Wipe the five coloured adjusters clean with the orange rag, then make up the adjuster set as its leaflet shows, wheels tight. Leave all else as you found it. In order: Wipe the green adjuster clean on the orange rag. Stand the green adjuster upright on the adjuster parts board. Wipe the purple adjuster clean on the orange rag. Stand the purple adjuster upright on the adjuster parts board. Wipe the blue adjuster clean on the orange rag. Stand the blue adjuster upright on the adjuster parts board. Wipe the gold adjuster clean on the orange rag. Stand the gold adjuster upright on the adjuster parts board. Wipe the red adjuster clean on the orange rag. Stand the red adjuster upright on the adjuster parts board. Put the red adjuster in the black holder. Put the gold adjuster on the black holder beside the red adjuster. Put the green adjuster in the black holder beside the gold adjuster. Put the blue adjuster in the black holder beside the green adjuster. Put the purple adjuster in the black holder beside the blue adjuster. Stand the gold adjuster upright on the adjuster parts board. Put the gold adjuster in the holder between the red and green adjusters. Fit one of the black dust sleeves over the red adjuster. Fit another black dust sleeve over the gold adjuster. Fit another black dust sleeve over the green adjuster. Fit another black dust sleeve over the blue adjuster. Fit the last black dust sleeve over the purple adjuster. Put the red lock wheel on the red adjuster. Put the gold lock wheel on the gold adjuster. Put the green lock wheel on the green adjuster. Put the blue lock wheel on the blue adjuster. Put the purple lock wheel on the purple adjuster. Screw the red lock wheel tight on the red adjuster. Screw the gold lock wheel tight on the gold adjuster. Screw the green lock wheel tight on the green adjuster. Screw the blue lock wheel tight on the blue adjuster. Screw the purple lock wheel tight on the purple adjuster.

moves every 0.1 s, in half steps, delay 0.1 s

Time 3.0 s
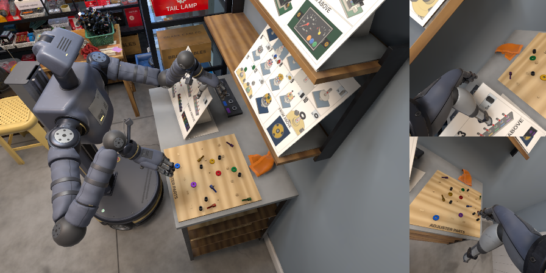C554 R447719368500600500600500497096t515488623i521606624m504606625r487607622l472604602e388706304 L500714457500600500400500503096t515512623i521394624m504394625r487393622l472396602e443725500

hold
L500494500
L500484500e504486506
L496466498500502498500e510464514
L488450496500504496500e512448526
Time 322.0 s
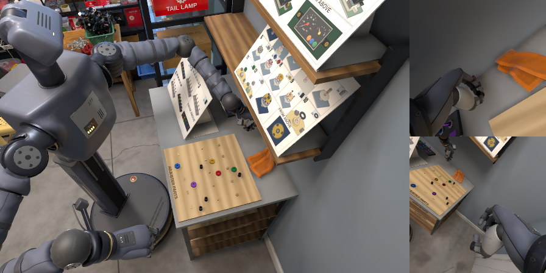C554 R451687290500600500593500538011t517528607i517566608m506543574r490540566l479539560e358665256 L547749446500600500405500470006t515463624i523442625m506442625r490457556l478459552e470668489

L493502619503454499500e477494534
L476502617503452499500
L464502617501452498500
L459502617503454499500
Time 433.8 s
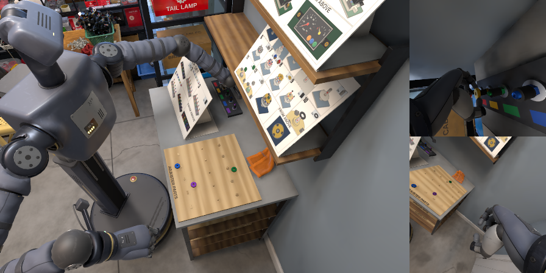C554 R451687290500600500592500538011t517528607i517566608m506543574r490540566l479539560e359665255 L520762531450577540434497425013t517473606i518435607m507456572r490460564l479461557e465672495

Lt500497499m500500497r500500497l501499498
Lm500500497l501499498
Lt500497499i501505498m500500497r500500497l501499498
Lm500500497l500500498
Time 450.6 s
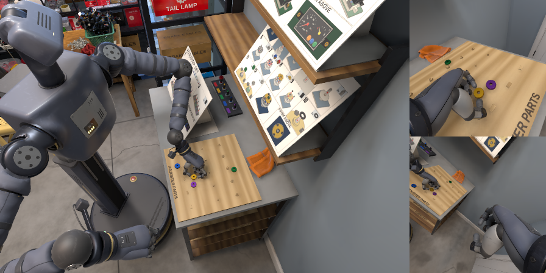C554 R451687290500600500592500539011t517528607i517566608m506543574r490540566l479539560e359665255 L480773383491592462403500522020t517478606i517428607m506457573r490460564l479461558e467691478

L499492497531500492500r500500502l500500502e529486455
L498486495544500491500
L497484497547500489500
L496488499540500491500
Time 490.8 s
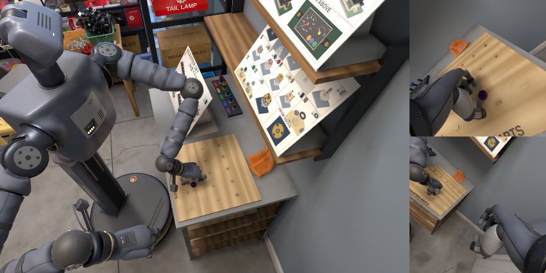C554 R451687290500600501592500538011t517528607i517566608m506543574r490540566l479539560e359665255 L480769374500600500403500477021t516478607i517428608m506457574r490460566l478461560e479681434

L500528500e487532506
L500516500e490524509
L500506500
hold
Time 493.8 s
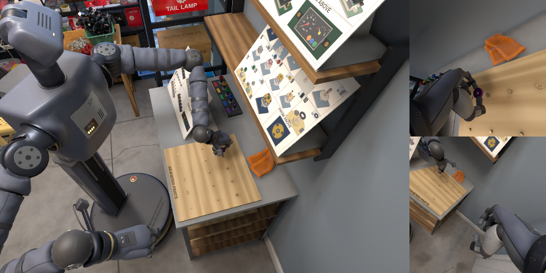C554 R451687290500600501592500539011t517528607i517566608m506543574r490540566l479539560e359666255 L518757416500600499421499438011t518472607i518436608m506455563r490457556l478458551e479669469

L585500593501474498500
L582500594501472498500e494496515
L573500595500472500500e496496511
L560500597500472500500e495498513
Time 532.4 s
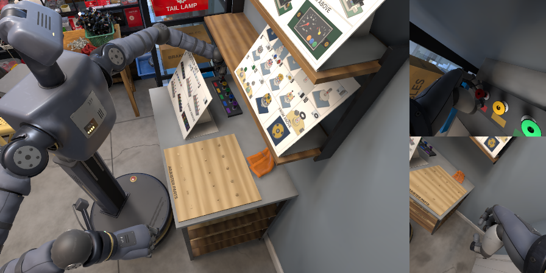C554 R451687290500600501592500539011t517528607i517566608m506543574r490540566l479539560e359665255 L517758543492599487454485412018t516469623i524436625m506436625r490460564l479461557e438667517

L501498498499580497500t502481493i498512496m499512495r500500497l500500498
L501498498499570497500t501484495i498509497m500509497l500500498
L503498499501564498500t501488497i498507498m501507498r500500497l500500498
L503500499500562500500t500491498i498506499m501505499l500499498
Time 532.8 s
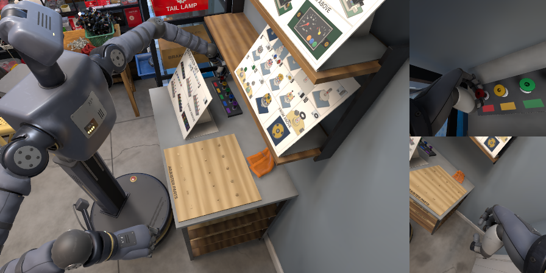C554 R451687290500600501592500539011t517528607i517566608m506543574r490540566l479539560e359665255 L517758542488599493414486452018t516469624i524436625m506436625r491460561l479460555e435665519

L501500498500560500500t500492498i499505499m500504499r500499497l500499498
L499500497500560500500t500494498i499504499m500503499l500499498
L499500497500564500500t500495499i500503499l500499498
L499500497500562500500t500496499i500502499m500502499r499499499
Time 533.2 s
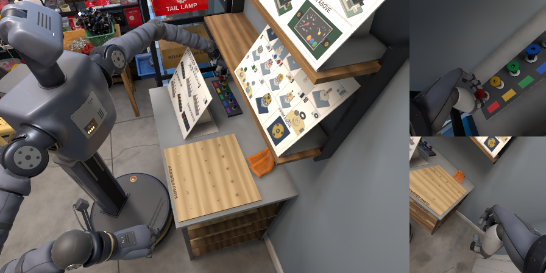C554 R451687290500600501592500538011t517528607i517566608m506543574r490540566l479539560e359665255 L517758542486599499401486493020t515471624i524436625m506436625r491459558l478459552e436669517

L499500497498540499500i499503499r499498500l501500500
Lt500494499i499503499l500500501
Lt501492498i499504499m500503499r500499500
Lt501491498m500504499r500499499l500500499
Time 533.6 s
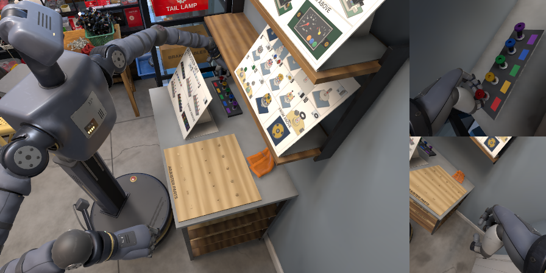C554 R451687290500600500592500538011t517528607i517566608m506543574r490540566l479539560e359665255 L517758542486599502402486517020t515471624i524436625m506436625r490457557l478458552e437673516

Li499505499
hold
L499498502m500504498r500500499
L499496504502500501500
Lt500493498i500504499
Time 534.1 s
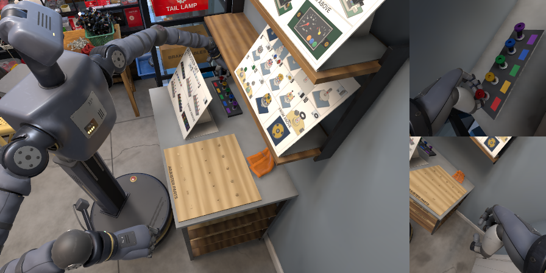C554 R451687290500600500592500538011t517528607i517566608m506543574r490540566l479539560e359665255 L517758542486599502402486516020t516471624i524436625m506436625r490457556l478458551e437672516

Lm500503499
L500500500
Lt500494498
L500500500500496500500t500497499i499502499m500501499
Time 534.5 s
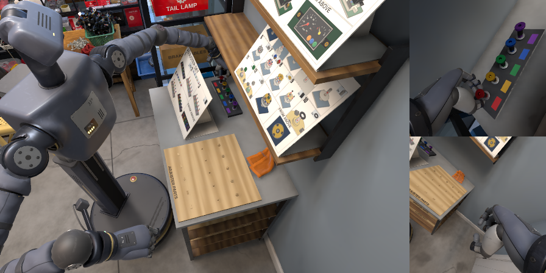C554 R451687290500600500592500538011t517528607i517566608m506543574r490540566l479539560e359665255 L517758543486599502402486516020t515471624i524436625m506436625r490457556l478458551e437672516

L500500500500490500500t500501500i500499500m500500499
L499496502500474500500t500501500i500498500m500498500
L499492502500454500500t500503500i500497500m500497500
L499488502500440500500t500503500i500497500m500497500
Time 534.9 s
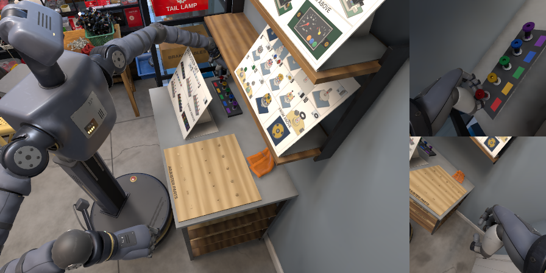C554 R451687290500600500592500539011t517528607i517566608m506543574r490540566l479539560e359665255 L517757543486599500401486497024t515473624i524434625m506434625r490457556l478458551e436668518

L500488500500438500500i500497500r500500501l500500501
L500492500501438498500m500498500r500500503l500501501
L500496500501438498500r500501503l501502505
L500498500500434500500m500499501r500502506l500501504
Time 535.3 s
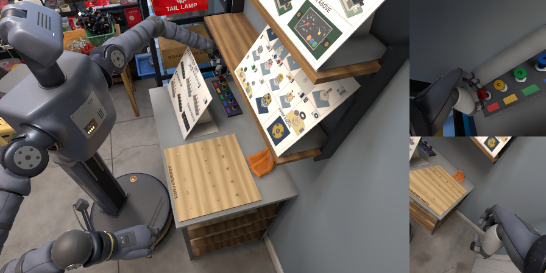C554 R451687290500600500592500538011t517528607i517566608m506543574r490540566l479539560e359665255 L517755543488599494412486454029t515475624i524431625m506431625r490457558l478460553e434663519

L499500502499424502500r500501504l501502504
L499500502500416500500r500500504l501502503
L499500502501406498500r500500502l501501503
L499500502500398500500r500500502
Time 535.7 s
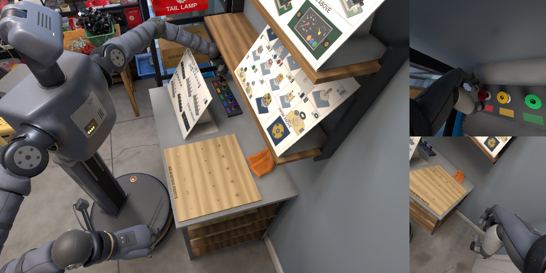C554 R451687290500600500592500539011t517528607i517566608m506543574r490540566l479539560e359665255 L517755543494599487453486413029t515475624i524431625m506431626r490459564l479462558e437666518

L497504501500394500500
L498510499500392500500r500501501l500500501e555550454
L498514499499392502500r500501501
L499512497499404502500r500501501
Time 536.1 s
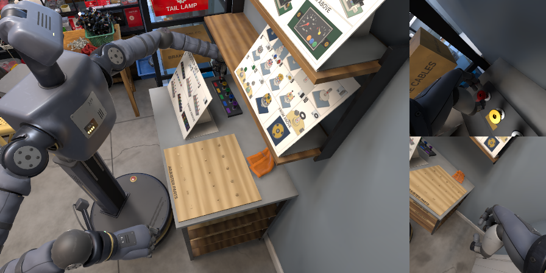C554 R451687290500600500592500538011t517528607i517566608m506543574r490540566l479539560e359665255 L517756544505599487528486405029t515475624i524431625m506431626r490459565l479462559e448676509

L498510495499442502500
L497504497r500500501
L496500500500496500500
hold
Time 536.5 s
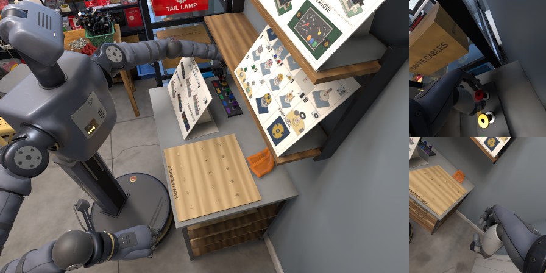C554 R451687290500600500592500538011t517528607i517566608m506543574r490540566l479539560e359665255 L517758543507599488552486416029t515475624i524431625m506431626r490460566l479462559e454680503

hold
hold
hold
L501500498
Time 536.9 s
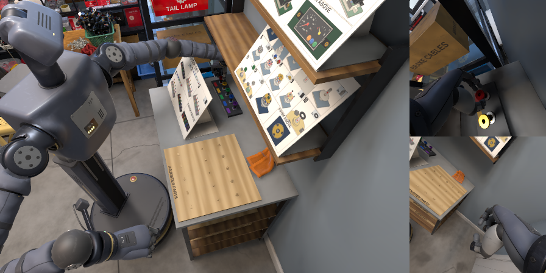C554 R451687290500600501592500538011t517528607i517566608m506543574r490540566l479539560e359665255 L517758543507599488552486416029t515475624i524431625m506431626r490460566l479462559e454680503

L501500498
hold
hold
hold
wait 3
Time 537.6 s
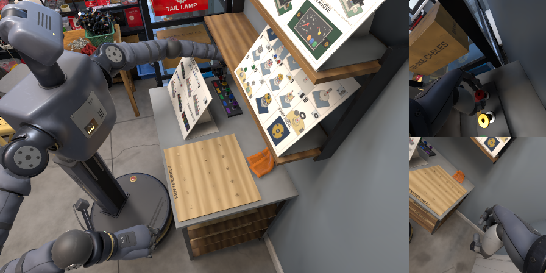C554 R451687290500600501592500539011t517528607i517566608m506543574r490540566l479539560e359665255 L517758543507599488552486416029t515475624i524431625m506431626r490460566l479462559e454680502

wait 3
L497500501500504500500t500497501i499505500m500505500
L496500500500514500500
L499500502500550500500t500496500i500505500
L502500501500586500500t500496499m500503499l500499500
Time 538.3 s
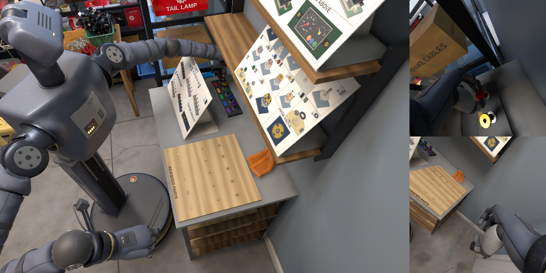C554 R451687290500600501592500538011t517528607i517566608m506543574r490540566l479539560e359665255 L517758543505599487538486408023t515473625i524435626m506435626r490460566l479462559e450678506

L502498501500604500500t501490497i500504499m500504498r500500498l500499498
L503498499498606499500t501486496i499506498m500506497r500500497l501500497
L503498499498606499500t500489497l501500497
L503498499500606500500i499506498m500506498r500500497l501499497
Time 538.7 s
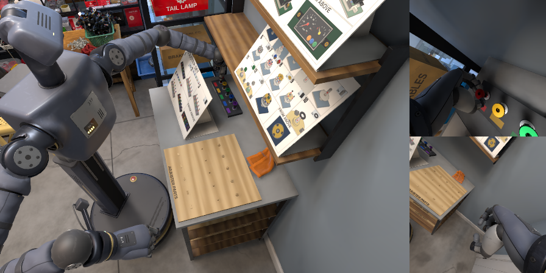C554 R451687290500600501592500539011t517528607i517566608m506543574r490540566l479539560e359665255 L517758543494599487464485408019t516470624i524436625m506436625r490460564l479461557e439670516

L501498496501594498500r500500497l501500498
L501498498499580497500t500489497r500500497l500500498
L501498498498572499500r500500497l500500498
L501498498500566500500
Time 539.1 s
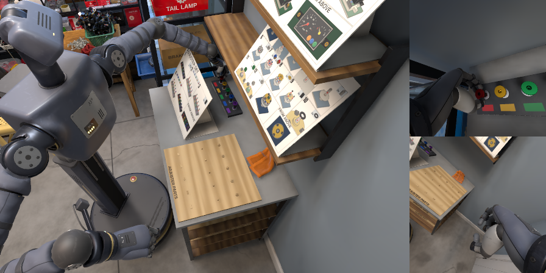C554 R451687290500600501592500538011t517528607i517566608m506543574r490540566l479539560e359665255 L517758543488599492417485447019t516470624i524436625m506436625r490460560l479460554e435665519

L501500498501562498500t500490498m500505499r500499497l500499498
L501498498499560497500
L501498498500560500500t500491498m500504499
L501500498500566500500t500492498i499504499r499499499l500499499
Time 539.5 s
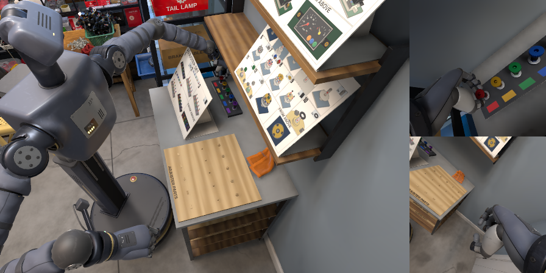C554 R451687290500600501592500538011t517528607i517566608m506543574r490540566l479539560e359665255 L517758543486599498402486487019t515471624i524436625m506436625r491459557l479460552e435667518

L499500497500562500500t500495498i499503499m500503499
L499500497500538500500t500496499r499499500l500499500
L498500499500514500500m500502499l500500501
Lt500493498m500503499r500500501
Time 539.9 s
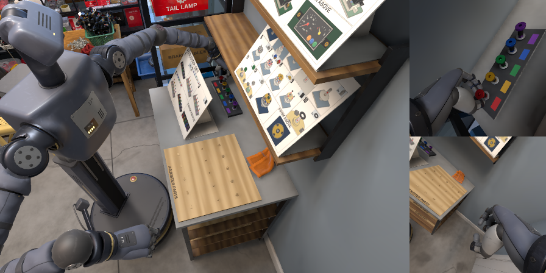C554 R451687290500600500592500538011t517528607i517566608m506543574r490540566l479539560e359665255 L517758542486599502402486516020t515472624i524436625m506436625r490458557l478458552e436673516

Lt500490498i499504499r500499500
Lm500504499r500499499l500500499
L500500500500498500500t500494498i499503499m500503499
L500500500500494500500t500499500i500501500m500501500r500501500l501500500
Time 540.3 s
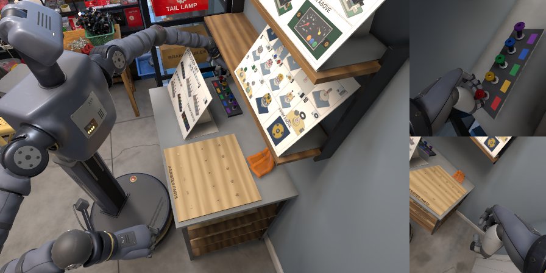C554 R451687290500600500592500538011t517528607i517566608m506543574r490540566l479539560e359665255 L517758542487599502402486516020t515471624i524436625m506436625r490457557l478459551e436673516

L500498500500482500500t500502500i500499500m500499500l500500501
L499494502500460500500t500503500i500497500m500497500
L499488502500444500500t500503500i500496500m500496500
L499486502500438500500
